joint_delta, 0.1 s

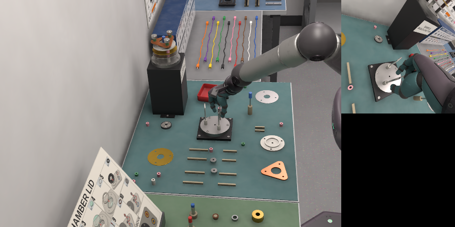R joints -48 51 -55 111 49 14 9, 552 -26 111, 0 0 -100, 76 -65 0, 17, tips 15 24 124, 15 68 126, 7 44 68, -10 41 61, -22 40 55. Torso joints 754. Base. Camera 308 1378 1180, 23 -77 -60, -97 -23 -8

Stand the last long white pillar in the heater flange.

R500500500500500500500501t500500500i500501500m500500503r500500502l501499503 B500500500
